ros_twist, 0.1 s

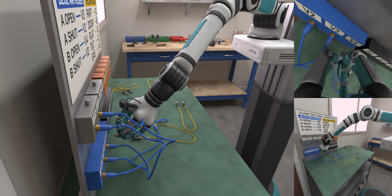R 721 480 131, 63 3 -78, -19 -96 -19, 3, tips 0 -9 143, 8 -3 142, 4 5 142, -4 12 145, -10 -8 145. Base. Camera 638 1001 520, 1 -90 -45, -100 -1 1

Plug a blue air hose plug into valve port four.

twist: {linear: {x: -0.003, y: 0.001, z: 0.006}, angular: {x: 0.00, y: 0.00, z: 0.00}}
gripper: {position: 0.016}
thumb: {thumb_x: 0.000, thumb_y: 0.000, thumb_z: 0.000}
index: {index_x: 0.000, index_y: 0.000, index_z: 0.000}
middle: {middle_x: 0.000, middle_y: 0.000, middle_z: 0.000}
ring: {ring_x: 0.000, ring_y: 0.000, ring_z: 0.000}
little: {little_x: 0.000, little_y: 0.000, little_z: 0.000}
cmd_vel: {linear: {x: 0.000, y: 0.000}, angular: {z: 0.00}}
